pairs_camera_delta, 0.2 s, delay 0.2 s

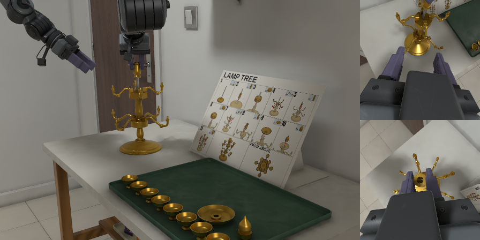R -145 -186 1372, -2 55 83, 100 -4 5, 24. L -310 -180 1386, 78 62 10, -7 25 -97, 60. Base. Camera 450, -2 -97 -25

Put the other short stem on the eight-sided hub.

R: position x=+0 y=+10 z=+2 grip=-24 | L: position x=+0 y=+0 z=+0 | base forward=+0 left=+0 turn_left=+0.0
